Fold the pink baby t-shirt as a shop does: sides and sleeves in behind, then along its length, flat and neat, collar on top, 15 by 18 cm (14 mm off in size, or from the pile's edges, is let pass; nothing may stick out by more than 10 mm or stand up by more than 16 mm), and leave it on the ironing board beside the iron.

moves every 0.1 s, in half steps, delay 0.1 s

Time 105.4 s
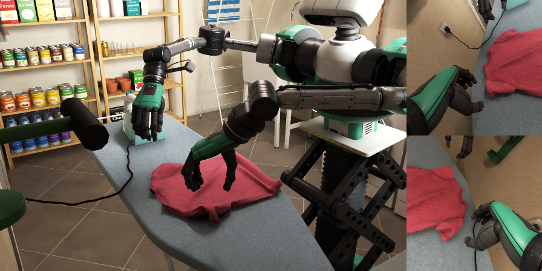C523 R464598489501600500482501402046t515516625i521578626m504577625r487578622l472580609e506549588 L502597418500600500594500465046t515484624i521423625m504422625r488422622l473420609e607550408

hold
R500500500
R500500500
hold
R501500498 L500500500
hold
R503502500499498502500t500499500i500501500m500502500r500502500l500502500 L499502502502502501500t500501500i500498500m500499500r500498500l500498500
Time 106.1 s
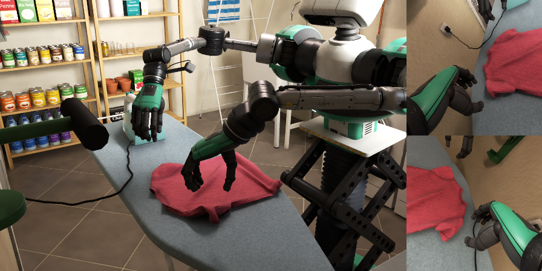C523 R464599489501600501482501402046t515516625i521578626m504577625r487578622l472580609e506549587 L501597418500600500594500465046t515484624i521423625m504422625r488422622l473420609e607550408

R503504500497496500500 L498504503502504504500
R506508499496494499500t500497500i500503500m500503500r500503500l500503500 L497506505504506505500t500503500i500497500m500497500r500497500l500497500
R507510497496492499500i500502500 L498506506505508506500m500498500
R507512497494492501500t500496500i500503500m500503500r500503500l500503500 L497508505505510506500t500504500i500497500m500497500r500497500l500497500
R507514497493490500500 L495510507506510509500
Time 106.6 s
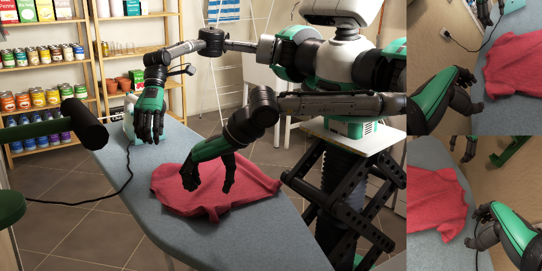C523 R465601488500600498487498401052t515514625i521580626m504580625r487581622l472583609e505551588 L501599419497600503591504460052t515486624i521420625m504420625r487419622l473417609e607552408

R508516499493488500500t500496500i500504500m500504500r500504500l501503500 L494510508506510509500t500504500i500496500m500496500r500496500l500497500
R510516497493488500500 L496512509506512509500
R510516497493488500500t500496500i500504500m500504500r500504500 L495512511506512509500t500504500i500496500m500496500r500496500l500496500
R510518497491488499500l500501500 L496514509507512510500l500498500
R508518496490488500500t500496500i500504500m500504500r500504500l500504499 L494512508507512510500t500504500i500496500m500496500r500496500
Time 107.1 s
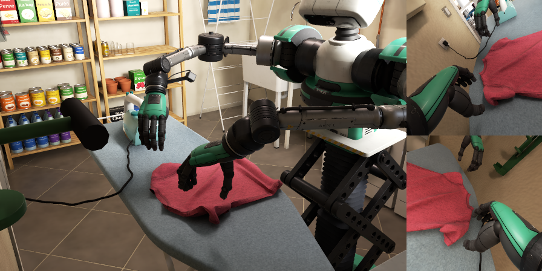C523 R468605487501600491498491400062t515508625i521585626m504586625r487586622l473587609e505555589 L499602422489599509586514451062t515492624i521414625m504415625r487414622l472411609e607557408

R511518495493488500500 L494512508506512512500l500498499
R510516497493488500500t500496500i500504500m500504500r500504500l500504499 L495512511505512511500t500504500i500496500m500496500r500496500l500496499
R510514497492488501500 L495512507506512509500
R508516496493490503500t500496500i500503500m500503500r500503500l500503499 L495510507506510509500t500504500i500497500m500497500r500497500l500495498
R508514496494490501500l500501500 L496510509503510510500
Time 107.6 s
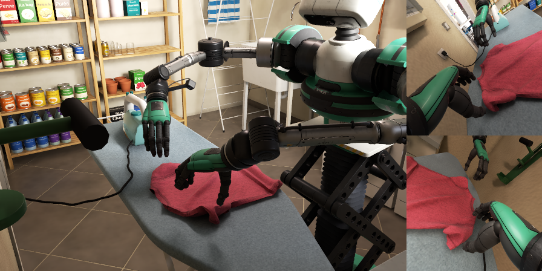C523 R470610486502599483509483402072t515504625i521590626m504591625r487591622l473592608e505560590 L497605424481597516578525443072t515497624i521409625m504410625r487409622l473409609e606563408

R507512497496492499500t500497500i500503500m500502500r500502500l500502499 L497508508503510507500t500503500i500498500m500497500r500498500l500496498
R507510500496492499500e500504500 L498508506504508505500
R506506499 L497504505503504507500
R503502500497498500500l499503499 L499502502500502503500r500499500
L500500500
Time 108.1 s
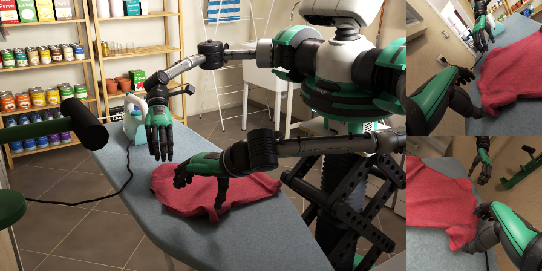C523 R472613485503598480516480403078t515500625i521593626m504593625r487593622l473591608e505563590 L496607426476595520572531438078t515500624i521407625m504407625r487407622l474409608e606567409

R500500500 Le497492500
hold
hold
hold
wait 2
R502498501
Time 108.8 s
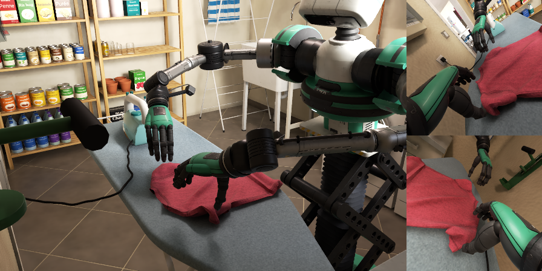C523 R472613485503598479516479404078t515500625i521593626m504593625r487593622l472595607e506563590 L496607426477595520572531438078t515500624i521407625m504407625r487406622l474409608e605566409

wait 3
R503504495 L504506505
R506510492 L507514507
R509514491 L507518507
R509512491 L504516508
R505512493 L503514507
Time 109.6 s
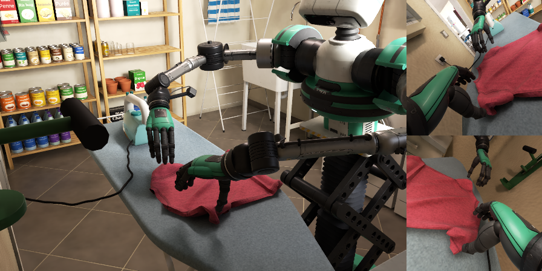C523 R473615484503598479516479403078t515500625i521593626m504593625r487593622l472595607e505564590 L497610427477595520572531438078t515500624i521407625m504407625r487406622l474409608e606567408

R503512495500498500500 L503514507
R502510497 L501516506
R501510498 L499516504
R501510498 L498516503
R501510498 L498514503
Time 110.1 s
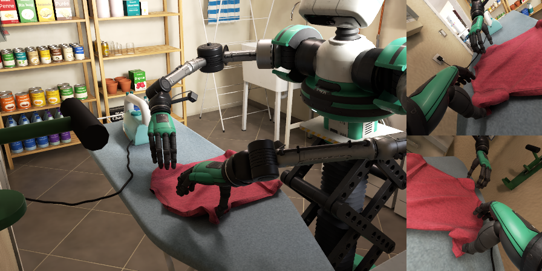C523 R474618482503598479517479404078t515500625i521593626m504593625r487593622l472595607e505565588 L497614428477595520572531438078t515500624i521407625m504407625r487406622l474409608e606569409

R500510500 L496514502
R500510500 L496514502
L497510500
L500502500
hold
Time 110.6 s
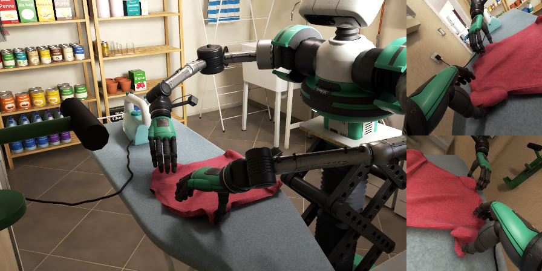C523 R474620482503598479516479404078t515500625i521593626m504593625r487593622l472595607e505566588 L496618429477595520572531438078t515500624i521407625m504407625r487406622l474409608e605571409

hold
hold
R500500500 L500500500
R500502500 L500502500
hold
R502502501 L500502500
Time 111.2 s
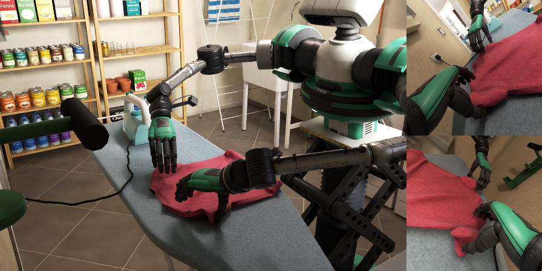C523 R474621482503598479516479404078t515500625i521593626m504593625r487593622l472595607e505566588 L496618429477595520572531438078t515500624i521407625m504407625r487406622l474409608e605571409

R502502501 L502502501
R500504500 L502504501
hold
R500502500 L500502500
R502502501 L500502500
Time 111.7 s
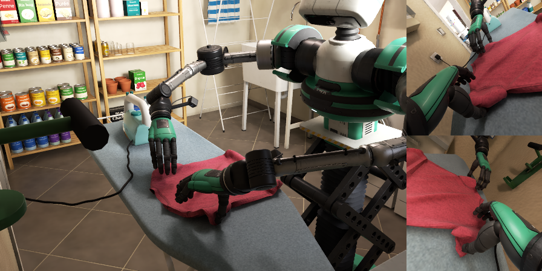C523 R474621482503598479516479404078t515500625i521593626m504593625r487593622l472595607e505567588 L496619429477595520572531438078t515500624i521407625m504407625r487406622l474409608e605571409

R502502501 L500502500
R500502500 L500502500
R500502500
hold
L502500501
hold
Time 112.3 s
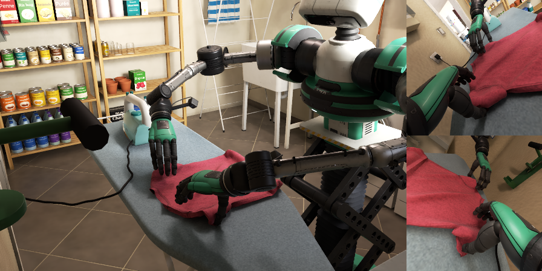C523 R474622482503598479516479404078t515500625i521593626m504593625r487593622l472595607e505567588 L496620429477595520572531438078t515500624i521407625m504407625r487406622l474409608e605572410

hold
L501502498495506494500t501499500i500501500r500502500l499498499
L503502495486510488500t501497500i500502500m500503500l499499500
L503502495482512484500t500496500m500501500r500506500l499502501
L505502496482512484500t500489501i499506501m500503500r500506500
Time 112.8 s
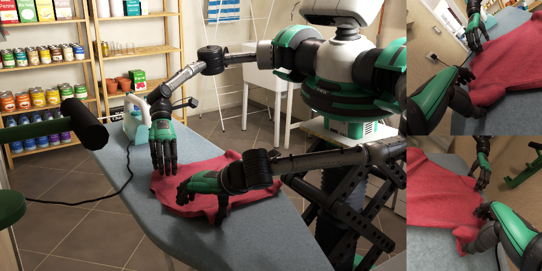C523 R474622482503598479516479404078t515500625i521593626m504593625r487593622l472595607e505567588 L497620428481597516571525434076t515499624i521408625m504407625r487407622l473409609e603570410

L505502496484512484500t500498500i500503500r500501500l499500500
L505502496486512485500t500496500i500503500r500503500l500502500
L502500497489510487500t500488500i500506500m500504500r500503500l500503500
L502502497491508491500t500498500i500503500m500505500l500501500
L501500498493506493500i500499500m500501500r500502500l499499499
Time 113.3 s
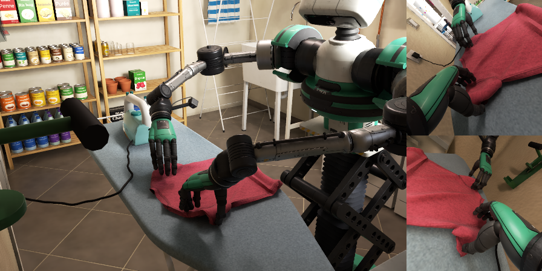C523 R474622482503598479516479404078t515500625i521593626m504593625r487593622l472595607e505567588 L498621427496600504566505425062t515489625i521414626m504411625r487414622l473415610e596566413

L502500501t500497500i500503500m500502500r500506500l499502499
Lt500502500i500500499m500502500r500500499l499497499
L503500500498500499500r500498500l500496499
Lt500502500i500501500m500502500r500499500l500497499
Lt500497500m501500500r500505500l500505499
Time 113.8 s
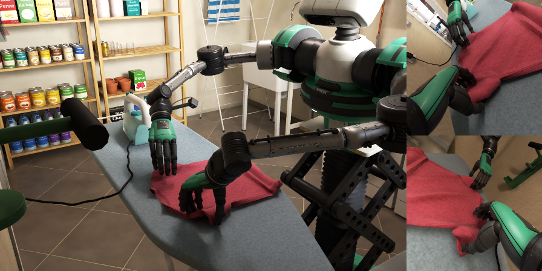C523 R474622482503598479516479404078t515500625i521593626m504593625r487593622l472595607e505567588 L499622426500600500564500423058t515489625i521416625m504415625r487416621l472414610e594565414

Lt500490499i500505500m500501499
Lt500497500i500503500m500505500r500503500l500500499
Lt500493499i500506500r500504500l500503500
Lt501485497i500510499m500507499r500505500l500505500
Lt501480496i500512499m500507499r500505500l500506500
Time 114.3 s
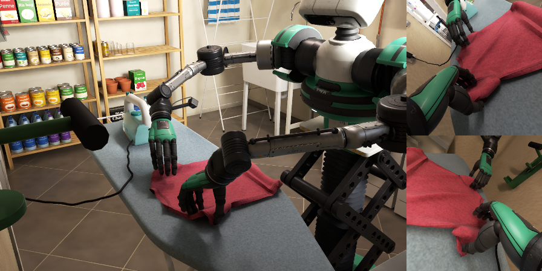C523 R474622482503598479516479404078t515500625i521593626m504593625r487593622l472595607e505567588 L499622426500600500564500423048t515483624i521421625m504419625r487421621l473418609e594565414

Li500510499m500507499r500506500l500506500
Lt500494499m500506500r500507500l500506500
Lt500501501m500504500r500507500l500507500
Lm500503500r500505500l500505500
Lt500503502r500504500l500504500
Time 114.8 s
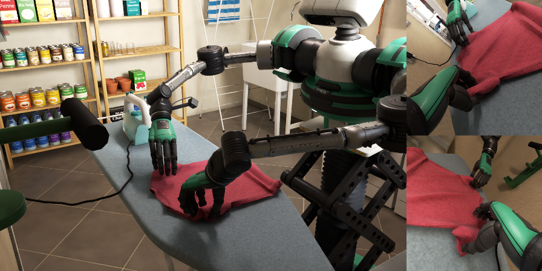C523 R474622482503598479516479404078t515500625i521593626m504593625r487593622l472595607e505567588 L499622426500600500564500423018t516465621i521435624m504429624r487431621l472429609e594565414

Lt500501501i500501500m500502500r500503500l500503500
Lt500494499i500504500m500503500
Lt501488496i500508499m500505500r500502500l500502500
Lt502479492i499512497m500507499r500502500l500502500
Lt502480491i499513496m500508498r500503500l500503500
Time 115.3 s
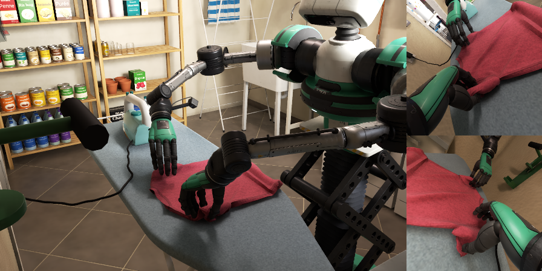C523 R474622482503598479516479404078t515500625i521593626m504593625r487593622l472595607e505567588 L499622426500600500564500423010t516461621i521439624m504434624r487436621l472434609e594565414

Lt502481491i499513495m500508497r500504500l500504500
Lt503481491i500515495m500506498r500504500l500504500
Lt503480490i500516494m500506498
Lt503480490i500517494m501506499r500503500l500503500
Lt503479489i499518493m501506498
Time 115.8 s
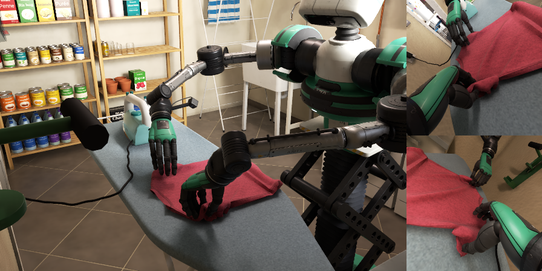C523 R474622482503598479516479404078t515500625i521593626m504593625r487593622l472595607e505567588 L499622426500600500564500423000t517455620i521440625m504441623r487441621l472439609e594565414

Li499519493m501507498r500502500l500502500
Lt502478489r500502500l501502500
Lt502478488i499520492r500502500
Lt502477488m500507497r500502500l500502500
Li498521492m500508497
hold
Lt502476487r500501500l500501500
Li499522491m500508497r500502500
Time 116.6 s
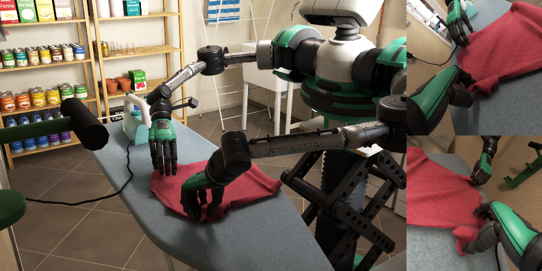C523 R474622482503598479516479404078t515500625i521593626m504593625r487593622l472595607e505567588 L499622426500600500564500423000t516455621i520440626m504443624r487445622l472444609e594565414

Ll500501500
Lt504475487l500501500
Lr500501500
hold
Lt505475486i504523491l500501500
Lm501508497
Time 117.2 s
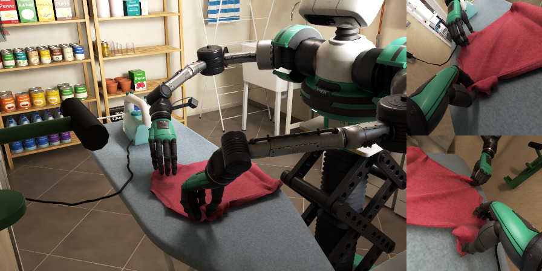C523 R474622482503598479516479404078t515500625i521593626m504593625r487593622l472595607e505567588 L499622426500600500564500423000t515454621i517439626m503444624r487447622l472445609e594565414

R500500500 Lt503475486r500501500
R500502500 Li491518492l501501500
Lt504477487i490515493m501510495r500501500
R500504500 Li492517492r500501500
Li496519492m502511495l500501500
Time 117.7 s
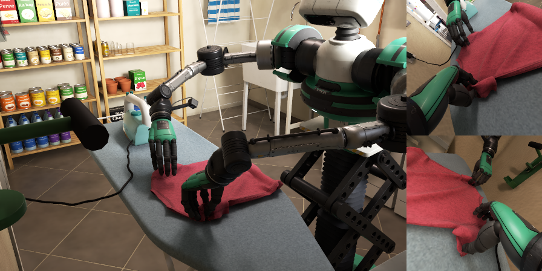C523 R474622482503598479516479404078t515500625i521593626m504593625r487593622l472595607e505567588 L499622426500600500564500423000t512451620i523444625m502441626r487448622l473447609e594565414

hold
Li492513494m501513494r500501500
Lt506478488i492513494
R495502504500500500500t500501500
R491502506 Li493514493
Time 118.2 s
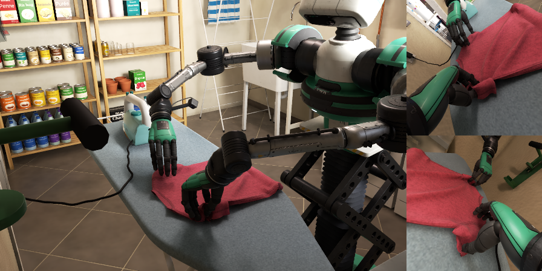C523 R474623482503598480516479404078t515500625i521593626m504593625r487593622l472595607e505567587 L499622426500600500564500423000t512450620i526448624m502440626r487450622l473448609e594565414

R487502508 Lt507478487l500501500
R487502508 Li493515493
R487502508t499498499 Li492513494
R487502508 Lr500501500
R487502508t498497499 Li493514493
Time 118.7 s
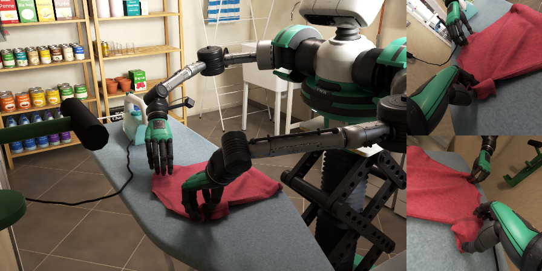C523 R471623484503598480516479403076t516503624i521593626m504593625r487593622l472595607e505568588 L499622426500600500564500423000t511450620i525449625m502440626r487450622l472448609e594565414

R487502508t498497500 Li495516492m503514494
R487502508t498496500
R487502508
R486502510t497496500 Li493513494
R486504510t497496499 Li493512494
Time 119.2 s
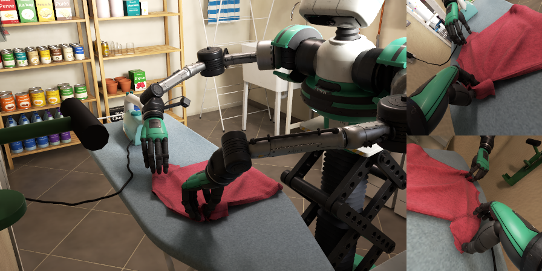C523 R467623486503598480516479404077t516501624i521593626m504593625r487593622l472595607e505568587 L499622426500600500564500423000t512449620i527451624m503439627r487450622l472448609e594565414

R487504508
R486504510
R486502510 Lm501515493
R486502510t497495500
R484502508t497495500
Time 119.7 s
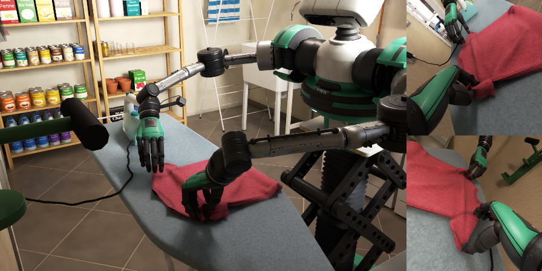C523 R464623488503598480516479404077t516501624i521593626m504593625r487593622l472595607e505569587 L499622426500600500564500423000t512449620i527451624m503439627r487450622l472448609e594565414

R487502508t496495499
R491504506
Rt496495499
hold
Rt496494499
hold
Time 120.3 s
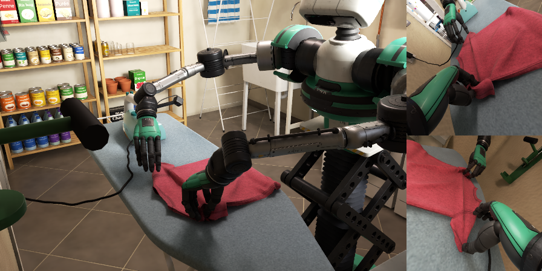C523 R462623489503598480516479403077t515501625i521593626m504593625r487593622l472595607e505569586 L499622426500600500564500423000t512449620i527451624m503439627r487450622l472448609e594565414

L497498500503500502500t506486493i493508496m502513495r500498500l500498500
L497498500505500503500t504502501i494501499m501507497r500494500l500494500
L498498499505500503500t504515504i495492501m501502498r500492500l501494500
L498498499504500505500t506515505m501504498l500494500
L497498500505500506500t508520505i498490501m501500498r500492500l500493500
L499498502507500505500t504510502i498494500m500499499r500496500
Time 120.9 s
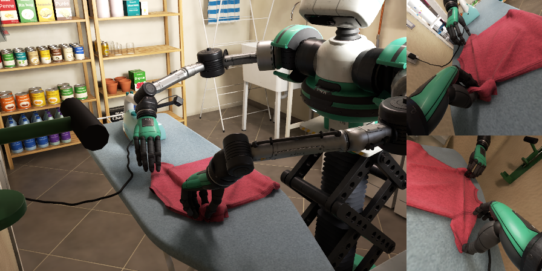C523 R462623489503598480516479403078t514500624i521593626m504593625r487593622l472595607e505569586 L498621426497600504564505423004t513461623i522443625m504441625r487443622l473442609e595566414

L499498502505500503500t500507500i499493500m500494500r500493500l500493500
L498498499505500503500t499500499i500499500m500498500r500498500l500497500
Rt498496499 L498498499507500505500t498503499i501496500m500494500r500494500l500494500
L501498498507500505500t499501500i501499500m500497500r500497500l500497500
Rt499496500 L501498498505500503500t499506500i501494500m500493500r500493500l500493500
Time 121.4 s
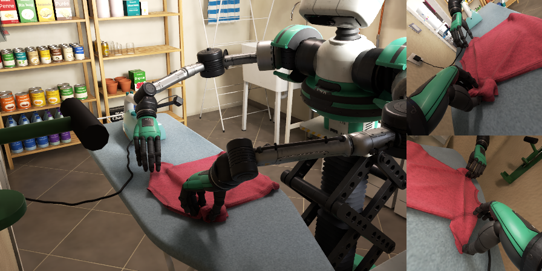C523 R462623489503598480516480403079t514499624i521593626m504593625r487593622l472595607e505569586 L498621427493599509563512423020t516471624i520435625m504436625r487435622l473433609e596568413

L500498497505500503500t500503500i500497500m500497500r500498500l500497500
Rt499497500 L500498497507500505500t500507500i500493500m500493500r500493500l500493500
L501498498505500506500t500502500i500498500m500498500r500498500l500498500e508500496
Rt500497499 L500498497505500506500t500507500i500494500m500494500r500493500l500494500
L500496497507500505500t500502500i500498500m500498500r500498500l500498500
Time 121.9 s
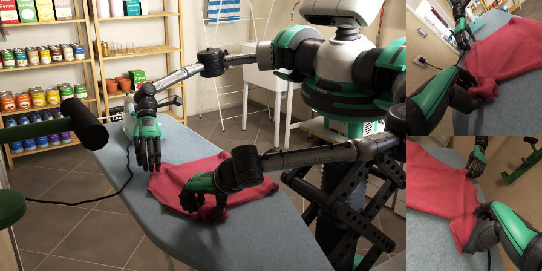C523 R462623489503598480516480403079t514500625i521593626m504593625r487593622l472595607e505569586 L498620426488598514563518424035t515478624i521428625m504428625r487427622l473425609e598569412

L502498497505500503500t500507500i500493500m500493500r500493500l500493500
Rt500497499 L501498498505500503500t500502500i500498500m500498500r500499500l500498500
L501500498505500503500t500507500i500493500m500494500r500494500l500494500
L501500498503500502500t500502500i500498500m500499500r500498500l500499500
Lt500505500i500495500m500495500r500495500l500496500
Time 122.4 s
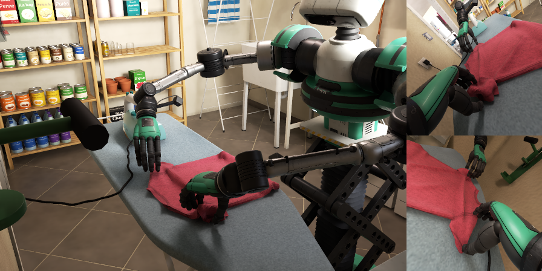C523 R462623489503598480516480403079t515500624i521593626m504593625r487593622l472595607e505569586 L498620425484597519562525425048t515484624i521422626m504422625r487421622l472419609e599571412

Rt500498500 L500498500502500501500m500497500l500497500
hold
hold
hold
L500488500503500502500t500502500i500498500m500498500r500498500l500498500
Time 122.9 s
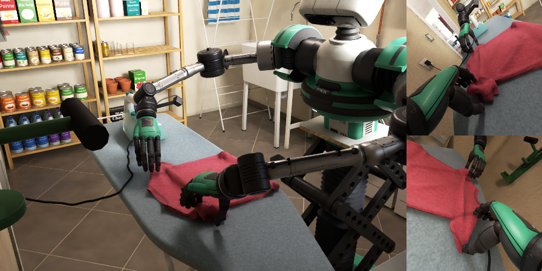C523 R462623489503598480516480403078t515500624i521593626m504593625r487593622l472595607e505569586 L499619425483597520561526426057t514489624i521417626m504417625r487417622l472414609e600571412

Rt501498500 L499476502507502505500
Rt501499500 L500472503508502506500t501503500i500497500m500497500r500497500l500498500
L498476506508500506500
L498482506t500504500i500497500m500497500r500497500l501498500
L499488509503500502500t500503500
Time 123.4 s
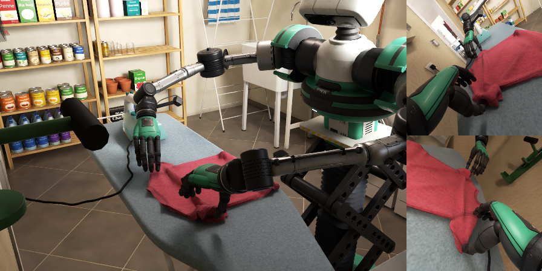C523 R462623489503598480516480403078t515500624i521593626m504593625r487593622l472595607e505569586 L498614426479594526560533427063t515492624i521414626m504414625r487414622l472411609e601571411

L497492515t500504500i500496500m500496500r500496500l500497499
L495496521i500498500
L493496527t500504500i500496500m500496500r500496499l499495498
L492496529i500498500
Rt501499501 L493498524t500503500i500497500m500497500r500497500l500497499e498492499
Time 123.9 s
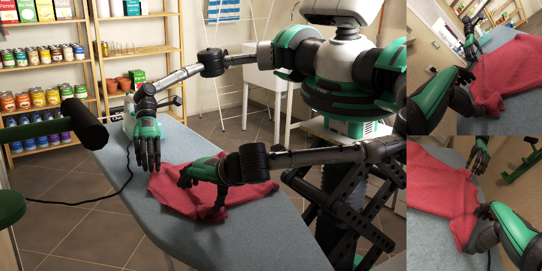C523 R462623489503598480516480403078t515500624i521593626m504593625r487593622l472595607e505569586 L497612431479594527559534427073t515497624i521409626m504409625r487408622l472408608e601571411

L497500518
L499504509
Rt501499500 L502510501
L502518497
L502520497
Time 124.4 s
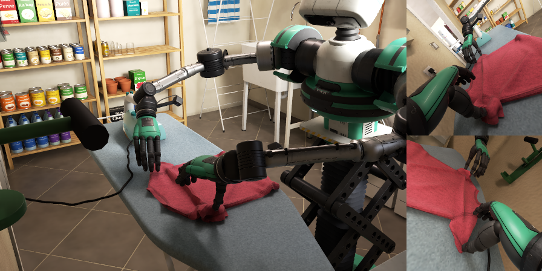C523 R462623489503598480517480403078t515500625i521593626m504593625r487593622l472595607e505569586 L497613434479594527559534427078t515499624i521407626m504407625r487406622l472405607e601571411

Rt501499499 L501516498
L502514497
L502512497
L502512497
L501510496
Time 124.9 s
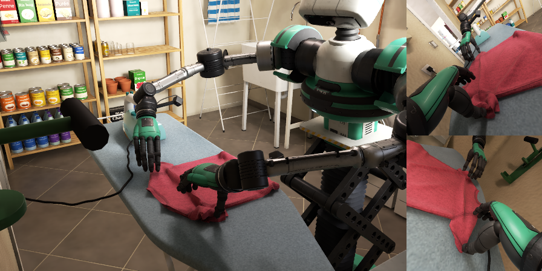C523 R462623489503598480517480403078t515500624i521593626m504593625r487593622l472595607e505569586 L497618434479594527559534427078t515499624i521407626m504407625r487406622l472405607e601573411

L501508496
L501504498
hold
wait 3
L499502502
L499504502
